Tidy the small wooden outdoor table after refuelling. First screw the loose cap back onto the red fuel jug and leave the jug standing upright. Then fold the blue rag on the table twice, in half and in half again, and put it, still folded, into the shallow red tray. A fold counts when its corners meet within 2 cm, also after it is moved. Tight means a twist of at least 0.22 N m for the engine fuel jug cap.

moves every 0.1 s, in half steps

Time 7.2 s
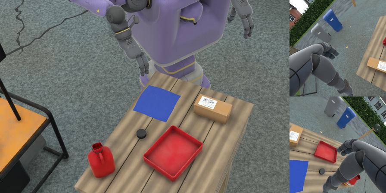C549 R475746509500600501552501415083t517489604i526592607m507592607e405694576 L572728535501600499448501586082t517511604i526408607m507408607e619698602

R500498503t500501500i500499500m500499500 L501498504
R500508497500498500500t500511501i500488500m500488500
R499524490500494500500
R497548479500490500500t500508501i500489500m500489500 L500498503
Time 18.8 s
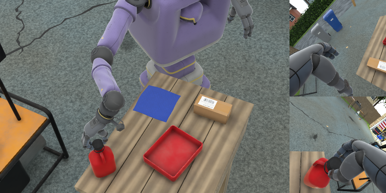C549 R436781444502600499405502468033t518515606i526563607m507563607e439750526 L572728535501600500448501585082t517511604i526408607m507408607e619698602

R499496501506498486500
R499494501507494483500
R500494503503488492500
R501496504497490503500e488498505
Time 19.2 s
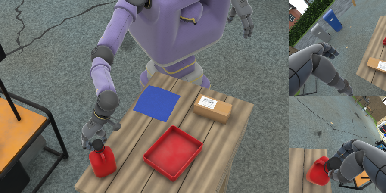C549 R436781444511599504407512464033t517515606i526563607m507563607e439749525 L572728535501600500448501586082t517511604i526408607m507408607e619698602

R502498506492494515500
R504498507493498517500
R502498506497500508500
hold
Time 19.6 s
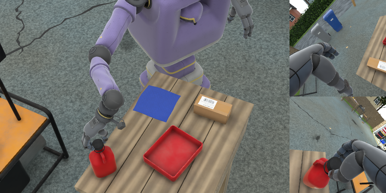C549 R436781444502600500408502461033t517515606i526563607m507563607e437749527 L572728535501600500448501586082t517511604i526408607m507408607e619698602

hold
R499496501505500490500
R499494501508498482500
R499494501504492486500
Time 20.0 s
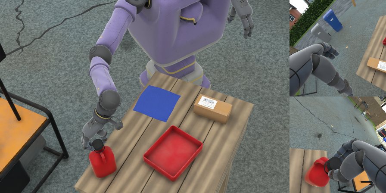C549 R436781444509600503408510461033t517515606i526563607m507563607e438749526 L572728535501600500448501586082t517511604i526408607m507408607e619698602

R500494503499488496500
R502498506495490510500
R505500506492496518500
R505500506494500514500
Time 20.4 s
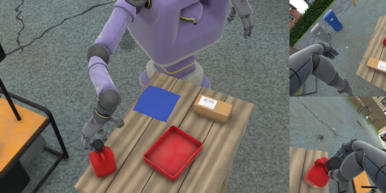C549 R436782444504600501411504455033t517515606i526563607m507563607e435750528 L572728535501600500448501586082t517511604i526408607m507408607e619698602

hold
hold
R500498503
R500498503500500497500
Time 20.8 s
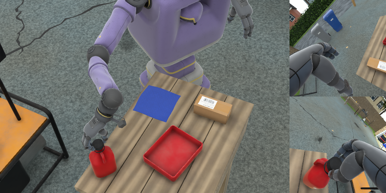C549 R436781444502600500411502455033t517515606i526563607m507563607e435750528 L572728535501600500448501586082t517511604i526408607m507408607e619698602

R497496503505498490500
R497494503508498482500
R499494501505492488500
R500494503500488497500
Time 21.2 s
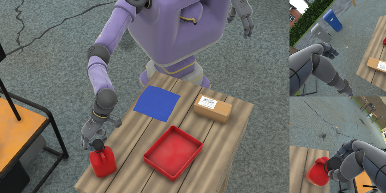C549 R436781444511599504413511453033t517515606i526563607m507563607e435749527 L572728535501600500448501586082t517511604i526408607m507408607e619698602

R502496506494492508500
R505498506491496516500
R505500506494498514500
R501498504497500505500
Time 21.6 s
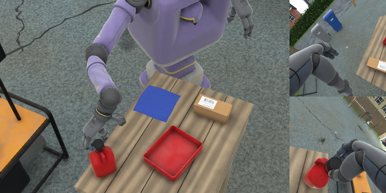C549 R436781444503600500414502449033t517515606i526563607m507563607e433750529 L572728535501600500448501586082t517511604i526408607m507408607e619698602

hold
hold
hold
hold
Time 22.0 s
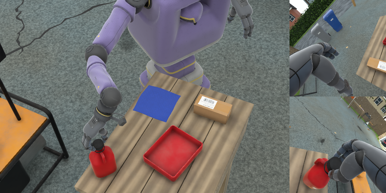C549 R436781444502600500414502449033t517515606i526563607m507563607e433750529 L572728535501600500448501586082t517511604i526408607m507408607e619698602

R500496503505500490500
R499494501508498482500
R499494501506492486500
R501494504500488497500
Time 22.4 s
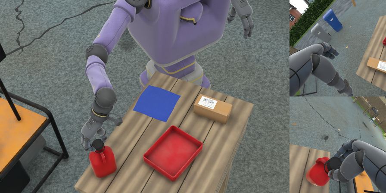C549 R436781444511599504416512447033t517515606i526563607m507563607e434749528 L572728535501600500448501586082t517511604i526408607m507408607e619698602

R504498504494490508500
R505500506491496516500
R505498506494500514500
hold
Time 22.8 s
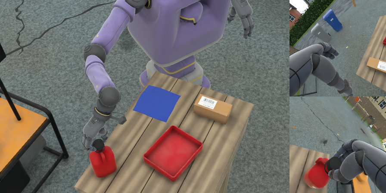C549 R436782444502600500418502443033t517515606i526563607m507563607e431750530 L572728535501600500448501586082t517511604i526408607m507408607e619698602

hold
hold
R501498504
R501498504499500501500
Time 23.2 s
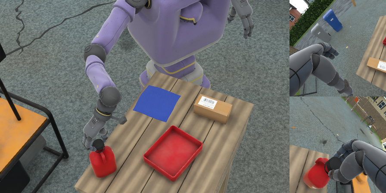C549 R436782444502600500418502443033t517515606i526563607m507563607e432750530 L572728535501600500448501586082t517511604i526408607m507408607e619698602

R500500503
hold
R500500503
R501502504
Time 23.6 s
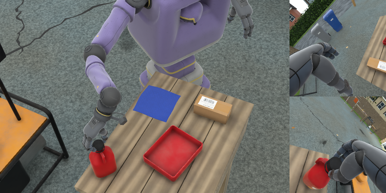C549 R436782444502600499418501443033t517515606i526563607m507563607e431751530 L572728535501600500448501586082t517511604i526408607m507408607e619698602

R500502506
R500502503499500501500
R500500503
hold
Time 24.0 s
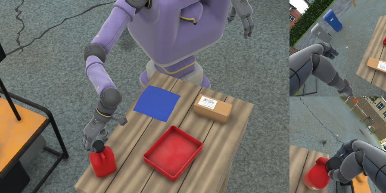C549 R436783444501600499418500443033t517515606i526563607m507563607e431751530 L572728535501600500448501586082t517511604i526408607m507408607e619698602

hold
hold
hold
R501500504501500501500
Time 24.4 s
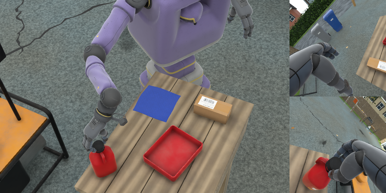C549 R436783444501600499418500443033t517515606i526563607m507563607e431751530 L572728535501600500448501586082t517511604i526408607m507408607e619698602

R501506504
R500510503501500501500
R500512503
R500514503503518500500
